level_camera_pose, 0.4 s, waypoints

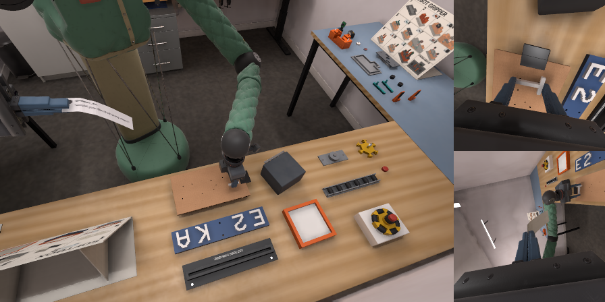R -305 338 328, 94 20 28, -20 98 -6, 0. L 48 760 404, 0 100 0, 29 0 -96, 54. Camera 823, 3 83 56, 100 -4 0
R424584332594520528480598494000 L512690351500600500529500404054

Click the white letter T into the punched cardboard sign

R424584332594520528481598494000 L511692351500600500529500404044
